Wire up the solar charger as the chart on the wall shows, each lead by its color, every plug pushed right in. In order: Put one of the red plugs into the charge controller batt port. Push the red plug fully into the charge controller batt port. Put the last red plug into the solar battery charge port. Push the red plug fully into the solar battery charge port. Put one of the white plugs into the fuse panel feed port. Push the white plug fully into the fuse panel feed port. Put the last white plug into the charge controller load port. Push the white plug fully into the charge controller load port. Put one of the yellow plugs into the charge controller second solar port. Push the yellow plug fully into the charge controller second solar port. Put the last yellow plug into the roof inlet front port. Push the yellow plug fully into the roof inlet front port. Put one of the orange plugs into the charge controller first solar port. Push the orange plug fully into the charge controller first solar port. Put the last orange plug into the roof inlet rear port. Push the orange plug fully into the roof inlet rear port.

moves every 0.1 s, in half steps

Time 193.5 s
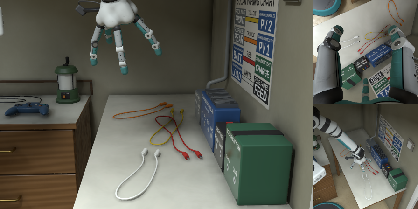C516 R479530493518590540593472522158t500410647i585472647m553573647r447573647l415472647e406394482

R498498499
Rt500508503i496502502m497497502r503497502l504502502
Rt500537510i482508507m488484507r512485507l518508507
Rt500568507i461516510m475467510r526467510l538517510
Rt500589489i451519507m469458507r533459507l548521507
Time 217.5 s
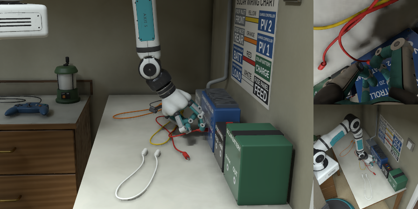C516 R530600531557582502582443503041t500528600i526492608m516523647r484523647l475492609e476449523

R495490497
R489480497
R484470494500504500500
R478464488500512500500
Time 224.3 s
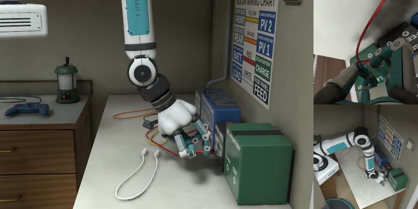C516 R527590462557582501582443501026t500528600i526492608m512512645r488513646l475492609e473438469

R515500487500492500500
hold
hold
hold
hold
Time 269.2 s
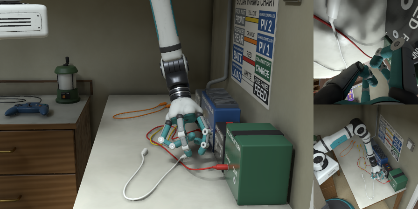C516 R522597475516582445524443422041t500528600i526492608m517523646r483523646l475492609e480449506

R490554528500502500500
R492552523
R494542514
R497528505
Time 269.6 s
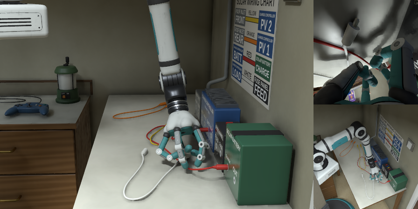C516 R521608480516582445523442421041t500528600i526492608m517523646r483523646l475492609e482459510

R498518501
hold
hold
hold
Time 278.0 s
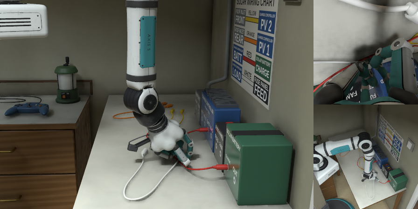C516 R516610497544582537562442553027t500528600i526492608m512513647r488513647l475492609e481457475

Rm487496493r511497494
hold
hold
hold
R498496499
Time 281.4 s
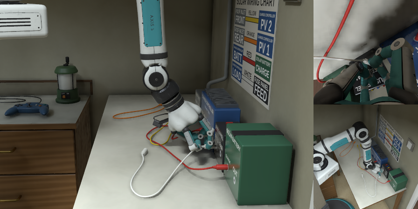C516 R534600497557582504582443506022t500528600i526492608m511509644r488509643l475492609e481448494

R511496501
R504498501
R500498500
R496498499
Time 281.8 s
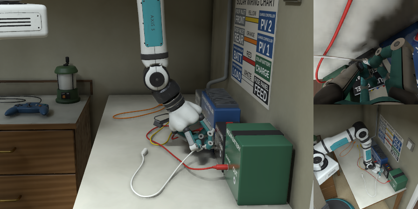C516 R534600497557582504582443506022t500528600i526492608m511508644r487508643l475492609e481448494

R493498498
R493498498
hold
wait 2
Rm505506500r495506500
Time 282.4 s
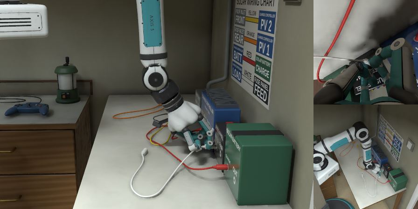C516 R533600496557582504582443506023t500528600i526492608m511510644r488510644l475492609e481448494

hold
Rm505506500r495506499
R498500501m505507500r496508500
Rm502506501r499507502
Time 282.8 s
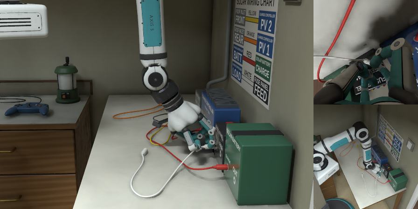C516 R533600497557582504582443506035t500528600i526492608m516517644r483517643l475492609e481448494

Rm500504502r501504503
Rm499502502
Rr502500501
hold
hold
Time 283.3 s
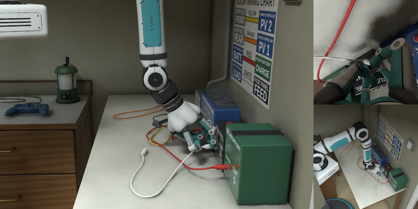C516 R533600497557582504582443506038t500528600i526492608m516521646r484522646l475492609e481448494

R480504498500504500500
R466510498500506500500
R474508497
hold
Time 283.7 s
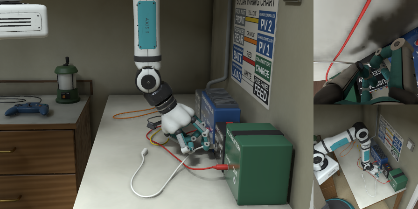C516 R529602496557582502582443504038t500528600i526492608m516521646r484522646l475492609e481449495

R498498499500502500500
hold
hold
Rm495494501r505493501
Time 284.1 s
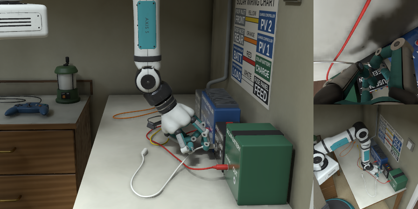C516 R529602496557582502582443503038t500528600i526492608m516521646r485521647l475492609e481449495

hold
Rm495494500r505493500
Rm495494500r505494500
Rm495494500r506494500
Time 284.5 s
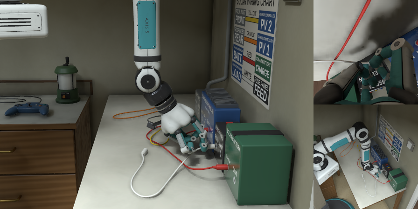C516 R529602496557582502582443503026t500528600i526492608m511514648r489514648l475492609e481449495

Rm494494499r506494499
Rm493495499r507493498
Rm491494497r510491494
Rm489492495r512491492
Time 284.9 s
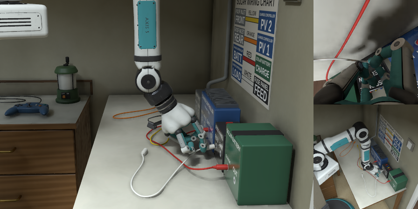C516 R529602496557582502582443503021t500528600i526492608m509510649r491510649l475492609e481449495

Rm488493493r511495494
hold
hold
hold
R500496500
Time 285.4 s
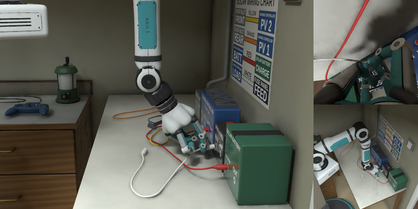C516 R529602496557582502582443503020t500528600i526492608m509509648r491509648l475492609e481449495

R507492502502500499500
R513490502
R517490501m498503499r503503499
R523490501m497509500r505508499
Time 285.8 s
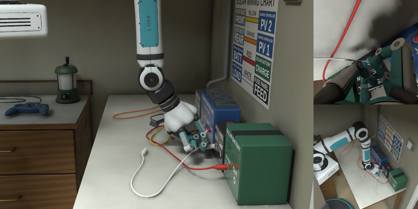C516 R531600497557582502582443503016t500528600i526492608m509504645r490504645l475492609e481448495

R528490502m495514500r506514500
R527490500m496516502r504516502
R521492500m497518505r503518505
R521490500m496516506r504516506
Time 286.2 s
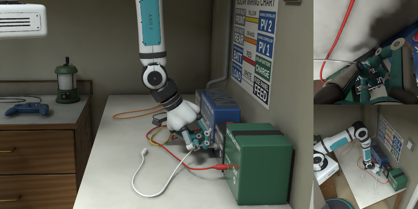C516 R532600497556583502583444503017t500528600i526492608m509506643r490506643l475492609e480448495

R519490501
R504496499
R491502498
R491502498
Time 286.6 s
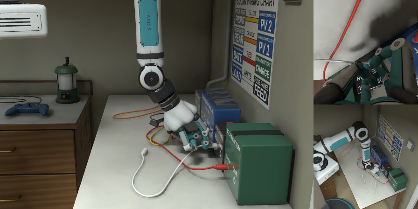C516 R530600497557582502582443503024t500528600i526492608m509513647r490513647l475492609e481448495

Rm498498500r504498500
Rm496493499r506494499
Rm496493499
Rm493493497r509495497
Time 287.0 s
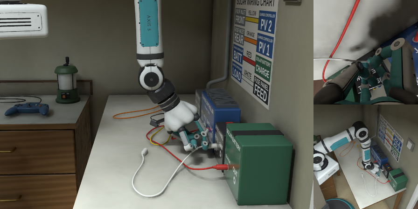C516 R531600497558582502582442503019t500528600i526492608m510508648r491508648l475492609e481448495

Rm490495496r511497496
Rm503508501r498508501
hold
Rr498509501
Rm503508500r497508500
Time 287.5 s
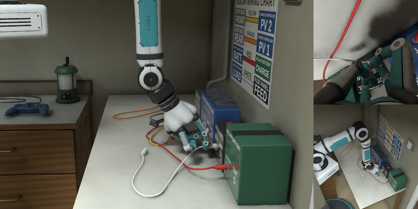C516 R531600497557582502582443503026t500528600i526492608m512513648r489512648l475492609e481448495

Rm504507500r497508500
Rm505506500r495507500
Rm506505500r493506500
Rm503503500r495504500
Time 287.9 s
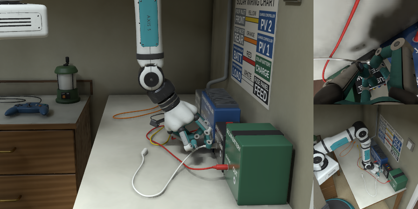C516 R531600497558582502582442503038t500528600i526492608m517520648r484520648l475492609e481448495

Rm500502499r499502500
hold
Rm499501499r502501499
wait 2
R496490499
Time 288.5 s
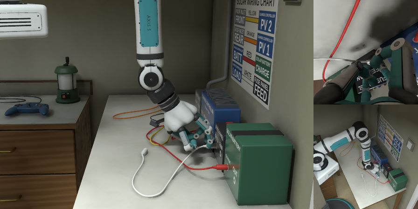C516 R531600497558582502582442503040t500528600i526492608m517522647r483523647l475492609e481448495

R491482498
R484472501500496500500
R475466501500490500500
R463464503500480500500
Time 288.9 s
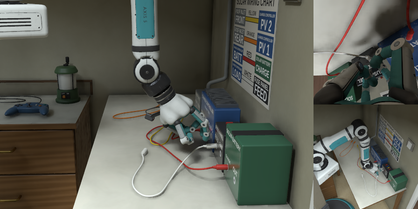C516 R527594497557582505582443507040t500528600i526492608m517522647r483523647l475492609e479443494

R454468506500470500500
R444478509500458500500
R441486512500448500500
R439492512502442499500
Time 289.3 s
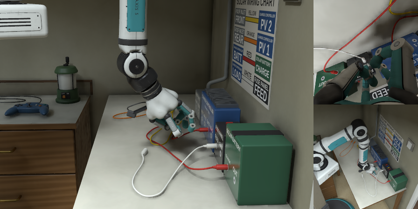C516 R515590500553582523575443534040t500528600i526492608m517523647r483523647l475492609e476437487

R439498512502440499500
R439502514502440499500
R440506516501440502500
R442512515501442502500
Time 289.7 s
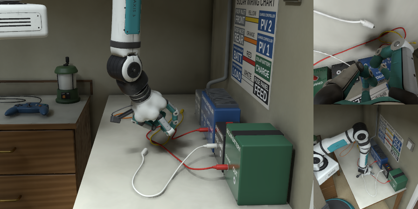C516 R502591504537582543553443562040t500528600i526492608m517523647r483523647l475492609e475437478

R444514517500442500500
R450514515500448500500
R458512513500456500500
R469508509501468502500
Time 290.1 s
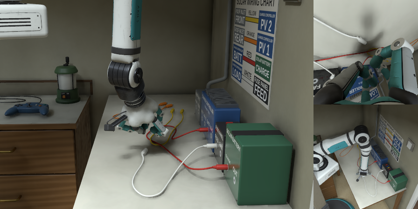C516 R492594507520582554528443577040t500528600i526492608m517523647r483523647l475492609e475440474

R479504506501478502500
R489500503
hold
R498498501
hold
R498502499
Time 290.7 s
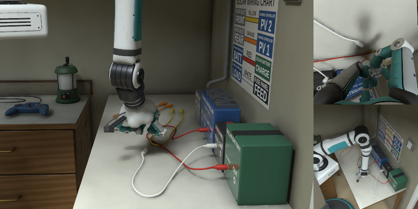C516 R490594508516582555523443579040t500528600i526492608m517523647r483523647l475492609e476441474

R496512495
R494526487501498498500
R492542480
R490554474500496500500
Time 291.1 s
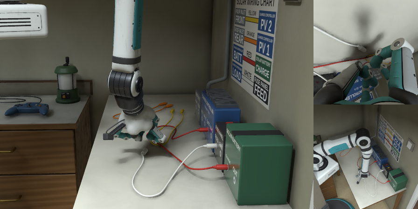C516 R489600505516581556522442579040t500528600i526492608m517523647r483523647l475492609e477447471

R491552478
R494540487
R496526495
R498516499
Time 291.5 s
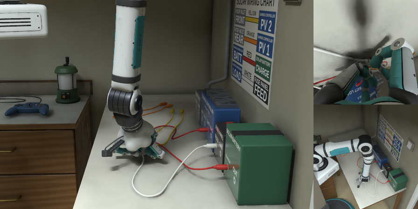C516 R488609502515582556521442579040t500528600i526492608m517523647r483523647l475492609e479456467

R498508501
hold
hold
hold
Rm494493500r505493500
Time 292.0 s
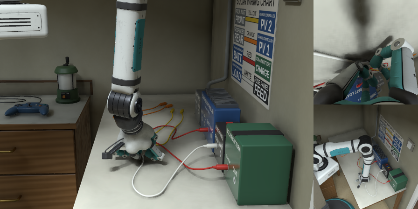C516 R488610502515582556521442579040t500528600i526492608m517522647r484523647l475492609e479458467

hold
Rm495493499r505493500
Rm496495499r504495499
Rm494494498r506493498
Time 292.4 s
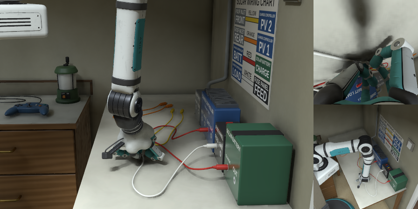C516 R488610502515582556521442579031t500528600i526492608m513516648r487517648l475492609e479457467

Rm492493497r508491497
Rm491492495r509491496
Rm489492494r511490494
Rm488493493r511492493
